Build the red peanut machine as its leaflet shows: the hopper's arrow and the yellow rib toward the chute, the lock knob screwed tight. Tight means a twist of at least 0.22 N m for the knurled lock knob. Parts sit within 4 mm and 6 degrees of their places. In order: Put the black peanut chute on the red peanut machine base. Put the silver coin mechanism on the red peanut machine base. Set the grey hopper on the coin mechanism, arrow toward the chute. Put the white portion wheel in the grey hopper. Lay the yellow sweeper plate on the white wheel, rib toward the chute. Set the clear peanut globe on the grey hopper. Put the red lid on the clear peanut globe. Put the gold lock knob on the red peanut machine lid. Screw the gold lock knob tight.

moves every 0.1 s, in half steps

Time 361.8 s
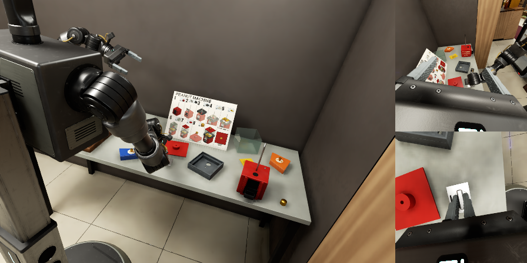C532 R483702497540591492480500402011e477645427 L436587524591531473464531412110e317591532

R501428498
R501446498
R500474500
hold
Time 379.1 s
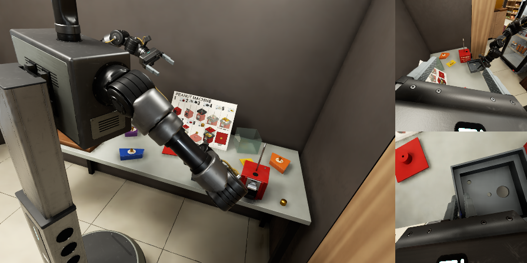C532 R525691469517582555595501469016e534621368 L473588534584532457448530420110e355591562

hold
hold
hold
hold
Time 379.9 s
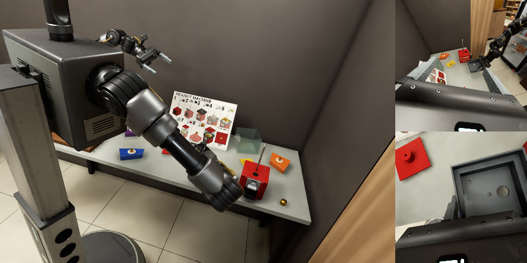C532 R523689468518582555595500469016e534622368 L470587532585531457448531421110e355591562

R504490500503502499500
R506466496509508496500
R506440492515516492500
R512418490521522490500
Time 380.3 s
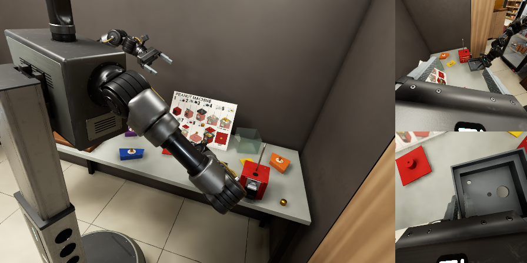C532 R524684468523578558593500464016e534620365 L471587532585531457448531420110e355591562

R516406490525526490500
R521404493525528490500
R526404497525530495500
R532402498524532497500
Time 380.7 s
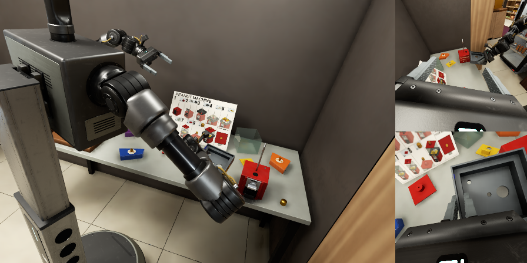C532 R528664466539566564584503446016e531620357 L471587532585531457448531420110e355591562

R536402500524534497500
R539402502523534498500
R550406503521534502500
R561408508520534505500e417590557
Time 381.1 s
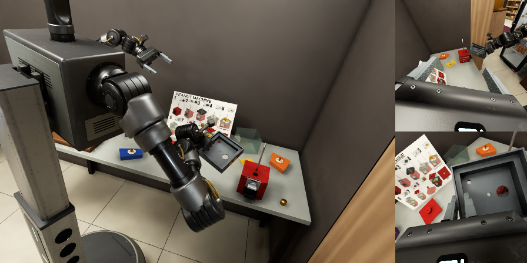C532 R536645466553556563570513430016e519633359 L471587532585531457448531420110e355591562

R571416511516536508500e425582581
R579424513513538509500e466552595
R586432516510538512500e513514598
R588444522507536513500e543486596
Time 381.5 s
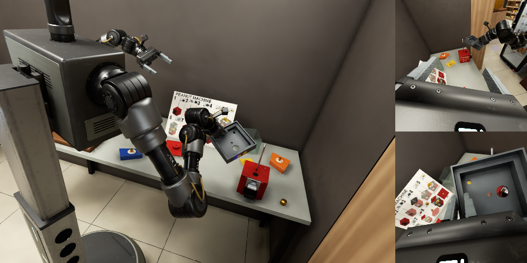C532 R551629468565555553548525416016e512644377 L471587532585531457448531420110e355591562

R589456527504534515500e552472591 L500500500
R592470526501536516500
R589480527496534516500
R586490525492534516500
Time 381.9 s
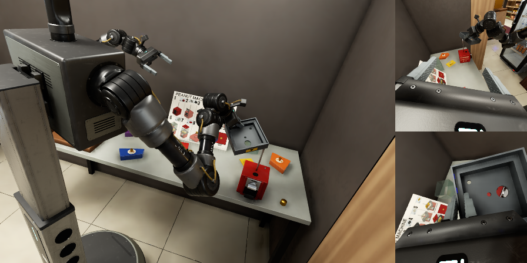C532 R570623474569562537522530407016e522637394 L471587532585531457448531420110e355591562

R580500523491532518500
R578506519489532517500
R575512516486532515500
R571516514481530515500
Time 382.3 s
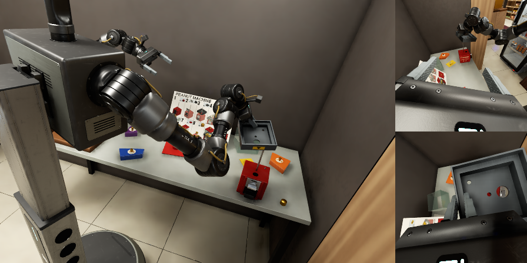C532 R586624478567573515496524403016e530627408 L471587532585531457448531420110e355591562

R566520511481530515500
R563520507478530516500
R557520502478526513500
R547518499481522511500
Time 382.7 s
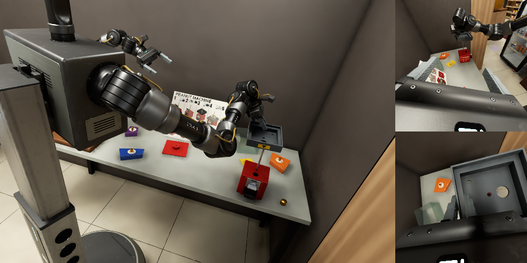C532 R600628479559581490473508404016e536615421 L471587532585531457448531420110e355591562

R535520497485516508500
R520520497489510504500
R508520497495504502500
R501512498
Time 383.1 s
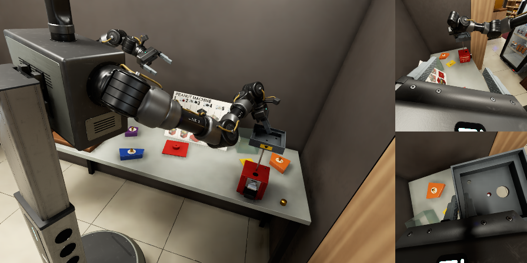C532 R605633479554582480465500407016e536610427 L471587532585531457448531420110e355591562

hold
R500498500497500501500
R500498500
hold
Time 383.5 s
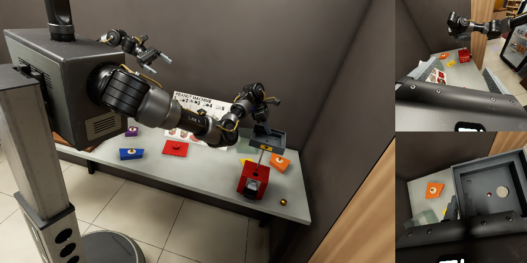C532 R605633479553582479464499407016e536610427 L471587532585531457448531420110e355591562

hold
R496502498
R495506497
R495510497497500501500
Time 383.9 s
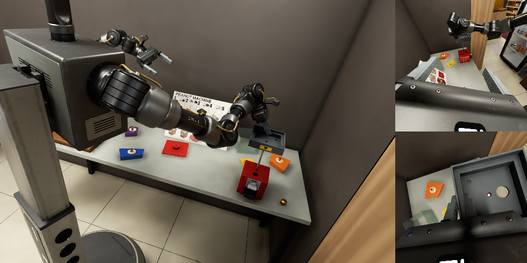C532 R605634479553582479464499407016e536611427 L471587532585531457448531420110e355591562

R498512499
R500518500
R498524499
R498528499
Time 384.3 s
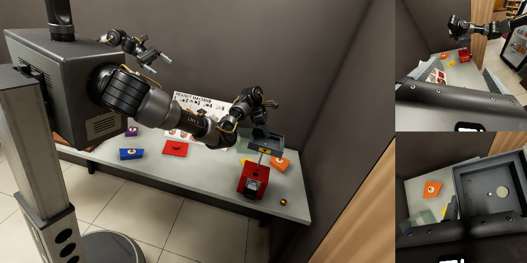C532 R605638478553582478465498407016e535612427 L471587532585531457448531420110e355591562

R498526499
R498516499
hold
R500498500
